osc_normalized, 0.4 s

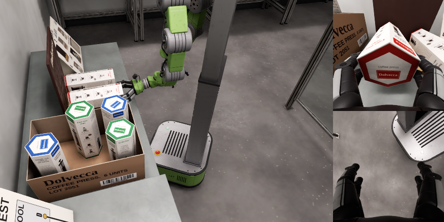R 125 -292 630, -39 -10 -92, 52 79 -31, 126, tips 18 -74 147, 18 74 147, -18 74 147, -18 -74 147. L 368 200 835, 81 54 -24, 55 -83 0, 99, tips 18 58 148, 18 -57 148, -18 -57 147, -18 57 147. Base. Camera -170 1178 1821, 17 -68 -72, -96 -29 5

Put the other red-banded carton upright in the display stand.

[0.000, 0.000, 0.000, 0.000, 0.000, 0.000, -1.00, 0.000, 0.000, 0.000, 0.000, 0.000, 0.000, 0.000, 0.000, 0.000, 0.000, 0.000, 0.000, 0.019, 0.020, -0.013, 0.020, -0.025, 0.001, -0.34, 0.000, 0.000, 0.000, 0.000, 0.000, 0.000, 0.000, 0.000, 0.000, 0.000, 0.000, 0.000, 0.000, 0.000, 0.000]
